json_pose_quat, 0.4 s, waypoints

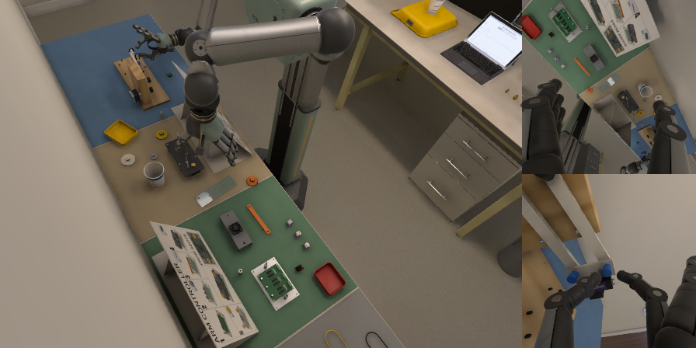R 446 -500 1029, 100 0 -1, 1 -17 98, 22, tips 0 -20 144, 23 102 129, 0 19 147, -23 102 129. L 559 363 1364, 0 0 -100, 77 -63 0, 126, tips 0 76 145, 23 -74 147, 0 -74 147, -23 -74 147. Base. Camera 801 884 2160, -35 -41 -84, -84 54 8
{"right": {"position": [0.446, -0.500, 1.029], "rotation": [0.454, 0.544, 0.455, 0.539], "gripper": 0.022, "thumb": [0.000, -0.020, 0.144], "index": [0.023, 0.102, 0.129], "middle": [0.000, 0.019, 0.147], "ring": [-0.023, 0.102, 0.129]}, "left": {"position": [0.559, 0.363, 1.364], "rotation": [0.001, 0.904, 0.429, 0.000], "gripper": 0.126, "thumb": [0.000, 0.076, 0.145], "index": [0.023, -0.074, 0.147], "middle": [0.000, -0.074, 0.147], "ring": [-0.023, -0.074, 0.147]}, "base": [0.000, 0.000, 0.000]}

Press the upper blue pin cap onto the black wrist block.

{"right": {"position": [0.445, -0.502, 1.047], "rotation": [0.455, 0.543, 0.455, 0.540], "gripper": 0.021, "index": [0.023, 0.102, 0.130], "middle": [0.000, 0.018, 0.146], "ring": [-0.023, 0.102, 0.130]}}
